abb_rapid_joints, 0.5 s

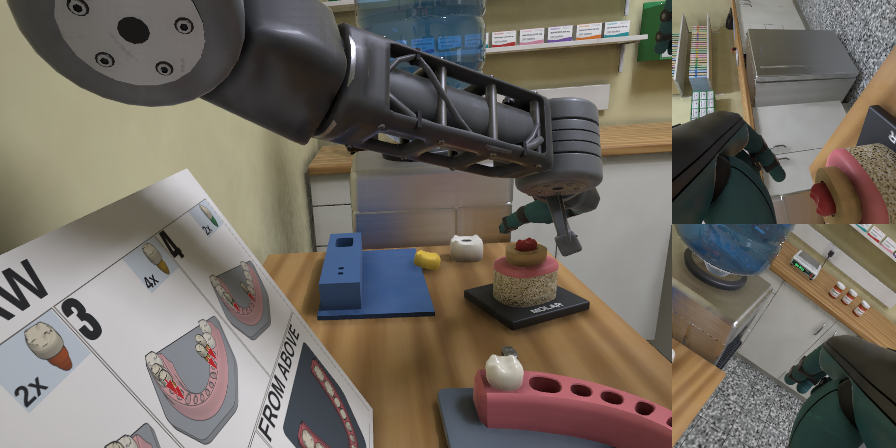R joints 30 19 -26 105 13 -90 29, 590 -160 344, 0 0 -100, 100 0 0, 96, tips 15 -12 123, 21 106 124, 4 106 125, -13 107 122. L joints 37 23 -79 81 -25 -38 19, 583 26 129, 75 29 -59, -38 93 -2, 37, tips 15 -11 124, 15 -82 125, 6 -44 74, -10 -40 66. Torso joints 577. Base. Camera -13 237 323, 95 9 -29, 7 -99 -8
T_ROB_R: MoveAbsJ [30.1,18.6,-26.1,105.0,13.4,-90.3,29.0], vmax, fine, tool0;
T_ROB_R: g_MoveTo 96.0;
T_ROB_R: Set_thumb [14.9,-12.0,123.1];
T_ROB_R: Set_index [21.1,105.6,124.2];
T_ROB_R: Set_middle [3.9,106.3,125.3];
T_ROB_R: Set_ring [-12.6,106.7,121.6];
T_ROB_L: MoveAbsJ [36.7,22.9,-79.4,81.0,-25.3,-37.7,18.8], vmax, fine, tool0;
T_ROB_L: g_MoveTo 37.0;
T_ROB_L: Set_thumb [15.1,-11.0,124.2];
T_ROB_L: Set_index [15.1,-82.1,125.3];
T_ROB_L: Set_middle [6.4,-43.9,74.4];
T_ROB_L: Set_ring [-9.7,-40.2,65.7];
Set_torso [577.4];
Set_base [0.0,0.0,0.0];

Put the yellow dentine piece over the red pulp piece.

T_ROB_L: MoveAbsJ [36.8,23.0,-79.4,81.5,-25.0,-38.1,18.4], vmax, fine, tool0;
T_ROB_L: g_MoveTo 54.0;
T_ROB_L: Set_thumb [15.1,2.0,125.2];
T_ROB_L: Set_index [19.1,-95.3,126.3];
T_ROB_L: Set_middle [4.4,-52.9,104.4];
T_ROB_L: Set_ring [-9.7,-40.2,65.8];
